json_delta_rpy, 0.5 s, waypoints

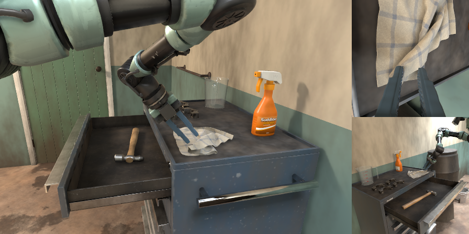R 400 295 157, 64 1 -77, 77 -6 64, 21. Camera 205 -278 405, 24 92 -30, 97 -25 2

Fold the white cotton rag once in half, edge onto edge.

{"arm": {"position": {"x": 30.9, "y": 13.3, "z": 26.3}, "rotation": {"roll": -2.7, "pitch": 11.2, "yaw": 8.1}}}
